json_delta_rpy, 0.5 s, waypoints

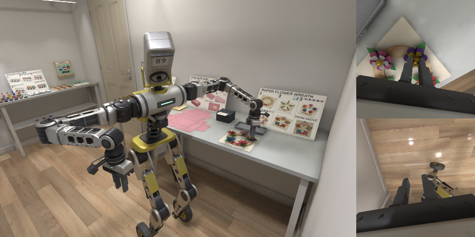R 309 -374 153, 0 0 -100, -94 -34 0, 28. L 340 501 55, 0 0 -100, 72 -69 0, 14. Base. Camera 886 -546 672, -71 57 -40, 64 77 -4

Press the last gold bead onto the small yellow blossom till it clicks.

{"left": {"position": {"x": -0.5, "y": -0.2, "z": -9.7}, "grip": 0.07}, "base": {"forward": -0.1, "left": 0.0, "turn_left": 0.0}}
